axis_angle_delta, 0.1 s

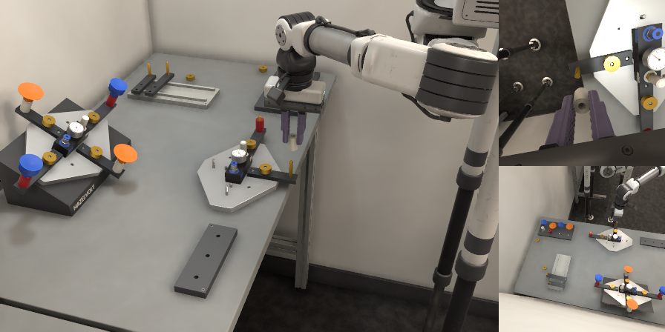R 502 107 969, 0 -1 -100, 100 3 0, 18. Base. Camera 289 1085 1573, 25 -79 -56, -96 -29 -1

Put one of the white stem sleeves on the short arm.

position: -0.2 0.8 -0.4; rotation: 0.02 0.01 1.00 2.5; gripper: 0.0
